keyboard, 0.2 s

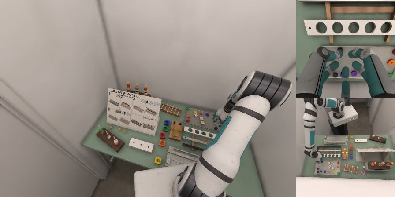R 521 772 497, -1 100 0, -32 0 95, 33, tips 0 -25 147, 23 -8 147, 14 20 147, -14 20 146, -23 -8 147. Base. Camera 878, 0 72 70, 100 0 0

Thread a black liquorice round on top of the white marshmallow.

> d17 f24 w5
